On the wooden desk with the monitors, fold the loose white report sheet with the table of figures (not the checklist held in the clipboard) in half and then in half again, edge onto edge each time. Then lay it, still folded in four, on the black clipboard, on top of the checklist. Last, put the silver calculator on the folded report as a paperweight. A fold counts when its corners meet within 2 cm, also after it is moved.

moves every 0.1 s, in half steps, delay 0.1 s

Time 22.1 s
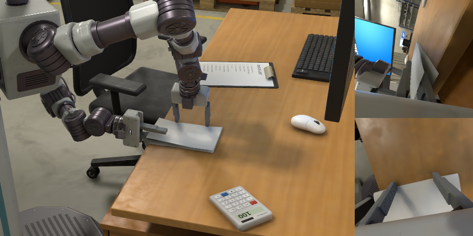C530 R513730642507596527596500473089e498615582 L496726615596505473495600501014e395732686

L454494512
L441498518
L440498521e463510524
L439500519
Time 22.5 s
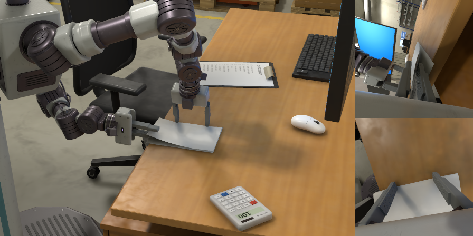C530 R513730642507596527596500473089e498615582 L490725616596505473495600501014e390734689

R498508501500498500500 L442498519497500500540
R500506500500486500500 L441494518484500502540
R503506500500472500500 L443488518470498503540
R503504500500464500500 L445486517461496505535
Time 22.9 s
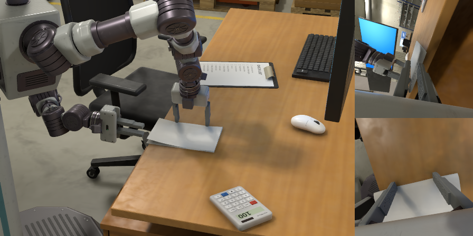C530 R513730642507596527597500476090e498615582 L477724621596505472494600497021e381736693

R502504499500462500500 L451488518461496505500
R502506499500460500500 L461490522459498506500
R502506499500460500500 L473494523460498508500
R502506499500460500500e507514502 L486494521459500509500
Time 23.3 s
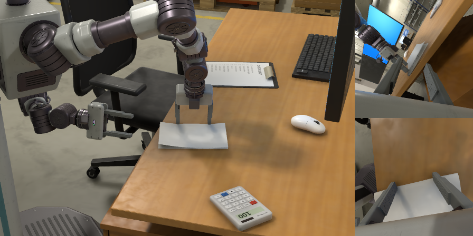C530 R514730642501596528600500498090e499615582 L468722623596502473491596474052e371737695

R503504498500460500500e507520500 L493496518460500510500
R503504498500460500500 L499498518460500510500
R503506498499462498500 L500500520461500512500e502498519
R502506499497462500500 L501498522462500509500
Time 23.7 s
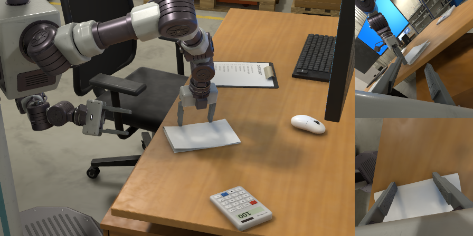C530 R515730642492596527596500528090e499617582 L465722628596500474485582445056e367736698

R502506499497462500500 L501498522464500510500
R500504497500474500500 L501500514475500507500
hold
hold
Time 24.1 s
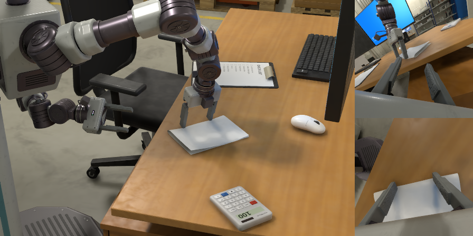C530 R516730642486596524587500549090e500616587 L466721632596500474480566428056e367736702

hold
hold
hold
R496490498 L502498509485500504500
R496474495500500500490e494488489 L503498518470500510500
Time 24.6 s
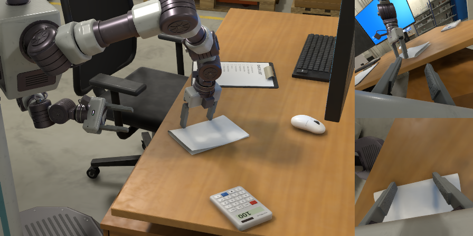C530 R516730642486596524587500550090e500616586 L466721632596500474480566427056e367736702

R494454482500502500490e485476471 L503498523461500512500
R490448470502508499490e479470453 L500500523460500510500
R490460467502520499468e480480445 L501500522462500509500
R492478473503532498500 L503498523461500512500
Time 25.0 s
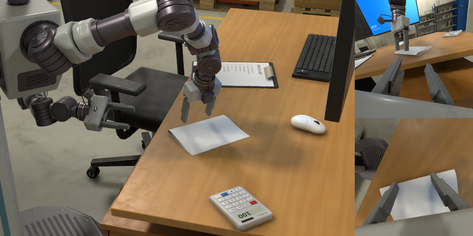C530 R515723639487596525588500548079e497612581 L467721636596500474476545414056e367735705

R496494475504538499500 L504500525461500512500
R496498475506540498500 L503500523460500510500
R495498474506540498500 L503498523460500510500
R492498473506540498500 L501498522461500512500
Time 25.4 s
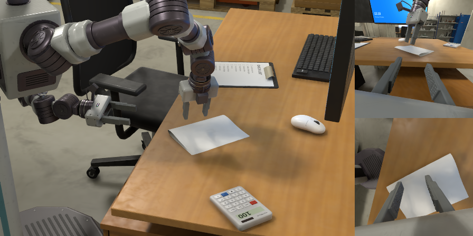C530 R515720633495595530597498525050e494612569 L468722640596500474474518405056e366734709

R493498475504540499500 L503498523461500512500e506494521
R495498474504540499500 L504500522460500510500e507494522
R496496475506540498500 L503500523460500510500e504494522
R495498474506540498500 L503498523460500510500
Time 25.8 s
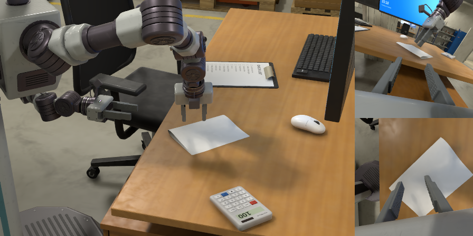C530 R514720628504594534600496497050e490614559 L468721644596500474474490404056e366733714

R494498472506540498500 L503498523461500512500
R495498474506540498500 L503498523461500512500
R495498474506540498500 L501498522460500510500
R495498474504540499500 L503500523460500510500
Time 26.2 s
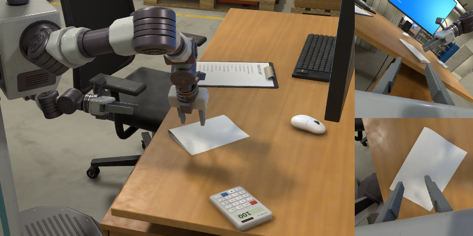C530 R514720623514592535596496473050e487616550 L469721648596500474475466409056e365732718

R495496474504540499500 L504500522463500511500
R495498474504540499500 L504498522461500512500
R495498474506540498500 L501498522460500510500
R494498472505540496500 L503500523460500510500
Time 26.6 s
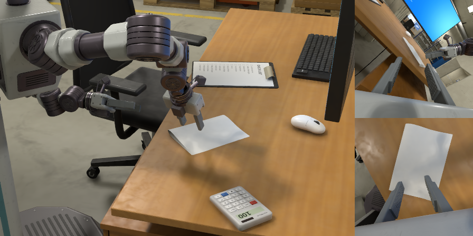C530 R513720617525591533583497444050e483618544 L470721653596500473479438424056e365730721

R495498474505538496500 L501502522460500510500e503490520
R495498474504538499500 L503502520461500512500
R497498472504540499500 L502504519461500512500
R495496474506538498500 L502504519463500511500
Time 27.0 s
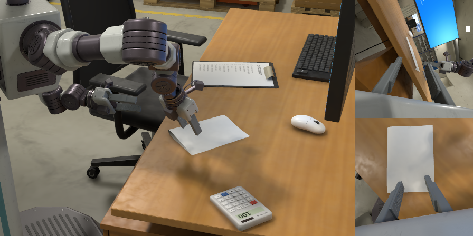C530 R512720612535589528565499424050e482619541 L471722657596500473485418445056e365728725

R495498484503524498500 L500504513476500505500
hold
hold
L498498501500500500500
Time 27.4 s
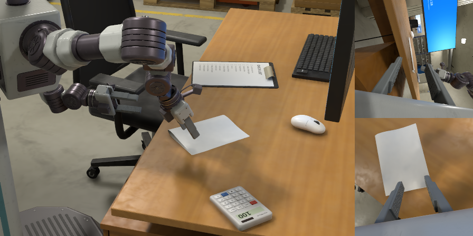C530 R512720608541588524550500413050e481618542 L472723660596500473489409460056e364727727

L497498500
R497508500 L499504506491500502500
R498528501500502500500 L502512516478500507500
R500542500 L504522525466500511500
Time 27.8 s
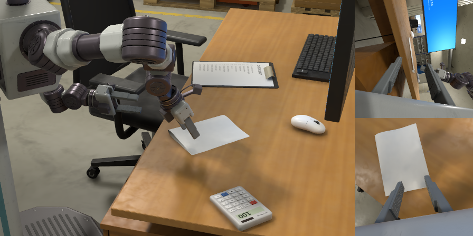C530 R512720608541588524550500413050e482619542 L472723660596500473489409460056e364727727

R501542502 L504528525461500512500
R500532500 L503534523460500510500
R498522501 L501534522460500510500
R498514501 L501528517469500509500
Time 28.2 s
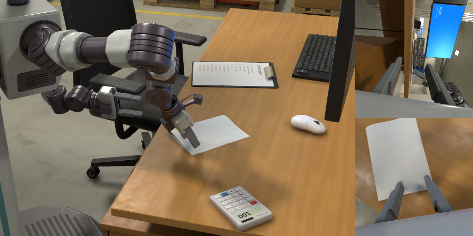C530 R513729608541588523549500413050e485624544 L473728665596500474496401486056e362726730

R498512501 L498516511484500505500
R497508500 L498504504
R497504500
R492504503500494497500
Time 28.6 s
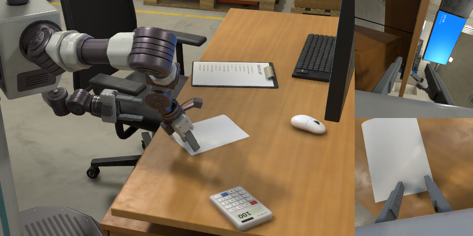C530 R513731608541588523549500413050e486626544 L473732667596500473500400500056e361725731

R481502512504482492500
R473502518507472490500
R469502519509468488500
R467502520509466488500
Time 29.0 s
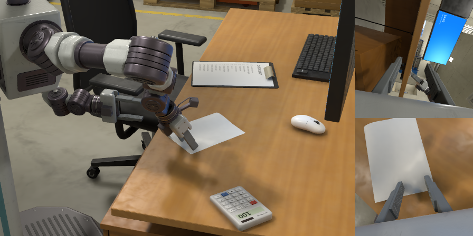C530 R510731610542586530558500418050e483631538 L473732667596500473500400500056e361725731

R467502520510466490500
R467502520510466490500
R469502521513466490500
R466502521513466490500
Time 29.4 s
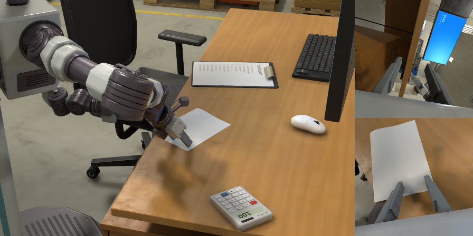C530 R505730614540580545575500433050e471646525 L473732667596500473500400500056e361725731

R466502521513466490500e430582468
R466502518512466493500e443560478
R466502518512466493500e453544485
R466502518514466495500
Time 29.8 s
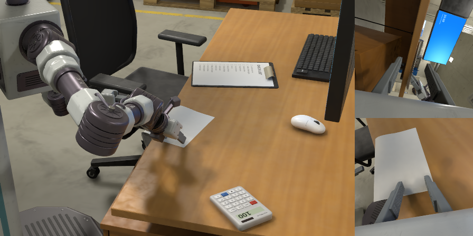C530 R500730618535573559586500449050e457662517 L473732667596500473500400500056e361725731

R465502520514466495500
R474502515512472496500
R482502509
hold
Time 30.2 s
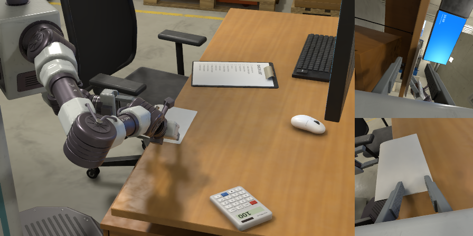C530 R494730621523565572595500470050e451667516 L473732667596500473500400500056e362725731

hold
hold
hold
hold
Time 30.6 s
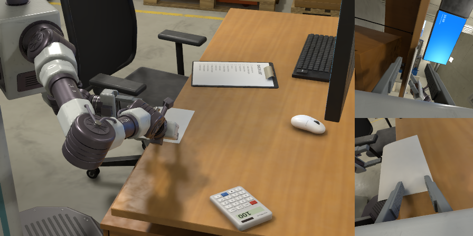C530 R493729622521564574596500473050e451668515 L473732667596500473500400500056e362725731

hold
L525498493e530504493
L553498484500498500500e553510480
R497504500 L570496479
L567496479500498500460
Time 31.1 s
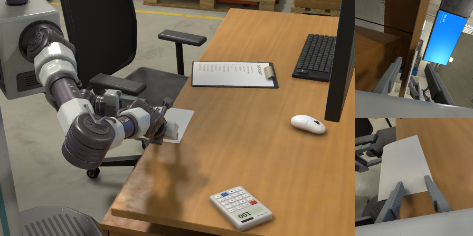C530 R493730622521564574596500473050e451668515 L478732666597500474500400500056e367726729

L563496480500498500460
L558496484500498500460
L540494490500500500460
L521492494500500500462
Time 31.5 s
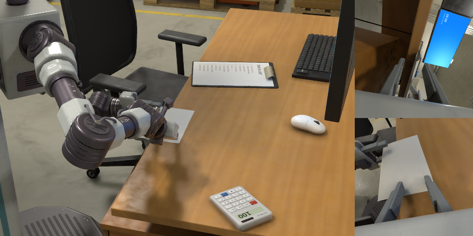C530 R493730622521564574596500473050e451668515 L491732662597500475500400500039e378728723

L510490497
L508490497
L504492499
hold
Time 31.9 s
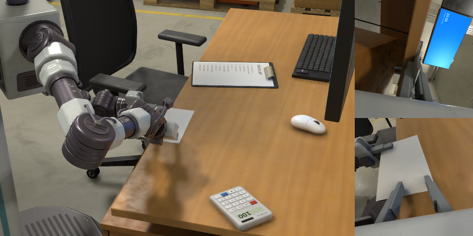C530 R493730622521564574596500473050e451668515 L495730661597500475500400500003e381728722

L498498501
hold
hold
L498488501515500496500
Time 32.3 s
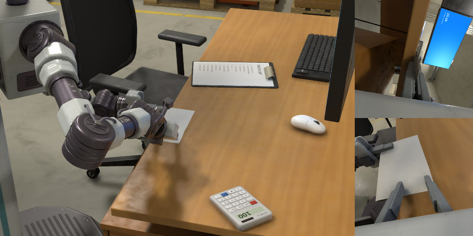C530 R493730622521564574596500473050e451668515 L495730661597500475500400500002e381728722

L499478498530500493500
L499472498537500489500e518490514
L498472497540500490500
L496470495542500488500
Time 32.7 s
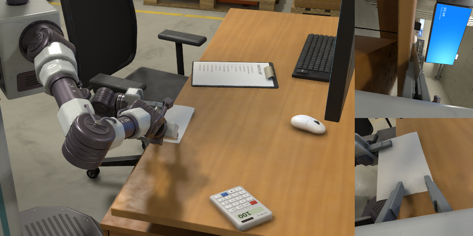C530 R493729622521564574596500473050e451668515 L495727660597500475496401484002e383727723

L497472492540500490500
R500504500 L498474491539500488500
R502504499 L500474490539500488500
R503504498 L500474487539500488500
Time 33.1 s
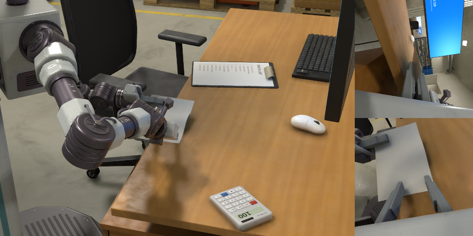C530 R493730622521564574596500473050e451668515 L495722659597500475490409460002e386726725

R503504498 L502474486540500490500
R505504496 L502476483540500490500
R506504498 L502476483540500490500
R508504497 L503478480540500490500e527496492
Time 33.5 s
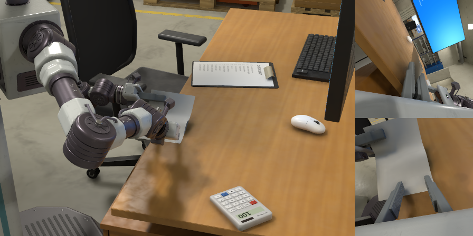C530 R494729622520564574596500473050e451667516 L496716656597500475483426435002e389726723

R508504497 L503480480539500488500
R509504496 L504480479539500488500
R509504496 L504482479539500488500
R509504496 L504482479540500490500
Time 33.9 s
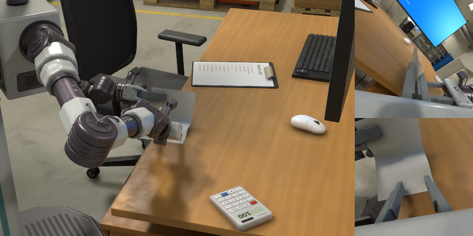C530 R496729621520564574596500473050e452667516 L497713652597500475479448417002e393725721

R509504496 L505484476540500490500
R511504494 L505484474540500490500
R511504494 L505486474539500488500
R512504496 L505488476539500488500
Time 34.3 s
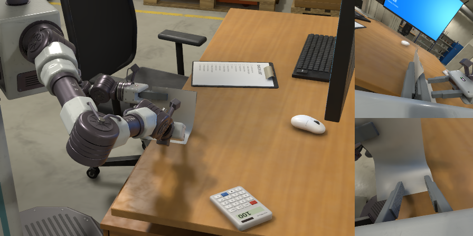C530 R499729621520564574596500473050e453666516 L498709648597500475476475406002e398725717

R512504496 L503490475540500490500e525494481
R511504494 L503492475540500490500
R509504496 L505492474540500490500
R509504496 L505494474539500488500
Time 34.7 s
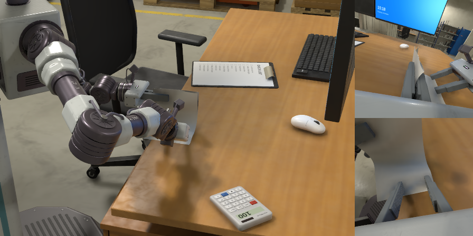C530 R501730620520564574596500473050e454665517 L499707642597500475475503403002e402725713

R511504494 L504494472539500488500
R511504494 L503498475540500490500
R509504496 L503498475540500490500
R508504497 L502500473540500490500
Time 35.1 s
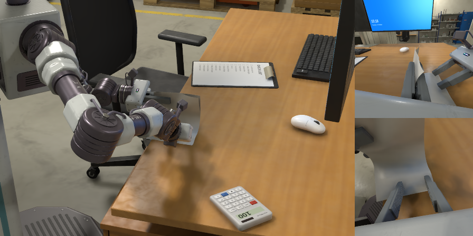C530 R504729619520564574596500473050e455664517 L500707637597500475476531408002e406724709

R509504496 L502502473540500490500e521494479
R509504496 L502504476540500490500e521494481
R508504497 L500504477539500488500e518494481
R506504498 L500506477539500488500
